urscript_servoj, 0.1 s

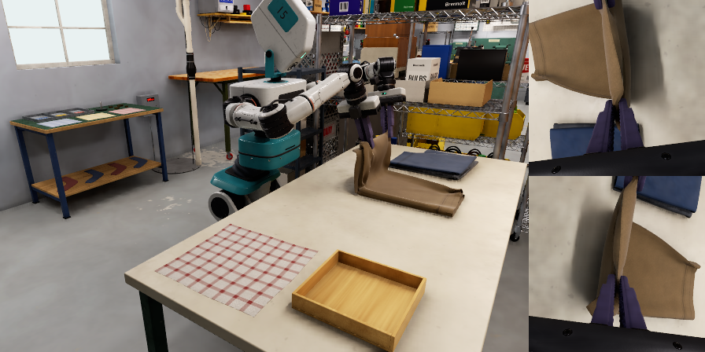R joints 93 34 -68 101 -88 93 -21, 489 -77 154, 21 28 -94, 98 -5 21, 8. L joints 111 36 -91 96 -75 82 -33, 503 99 155, 19 -23 -95, -98 5 -21, 9. Torso joints 230. Base. Camera 881 -1313 499, -52 78 -34, 84 55 -2
servoj([1.6310, 0.5932, -1.1890, 1.7587, -1.5344, 1.6212, -0.3733]) # right
rq_move(239) # right
servoj([1.9324, 0.6342, -1.5866, 1.6806, -1.3148, 1.4337, -0.5736]) # left
rq_move(236) # left
set_torso([0.230])
set_base([0.000, 0.000, 0.0000])

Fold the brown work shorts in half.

servoj([1.6298, 0.5611, -1.1985, 1.6493, -1.5731, 1.5979, -0.4609]) # right
rq_move(240) # right
servoj([1.9171, 0.5785, -1.5905, 1.5645, -1.3518, 1.4259, -0.6409]) # left
rq_move(243) # left
set_base([0.000, 0.000, -0.0003])
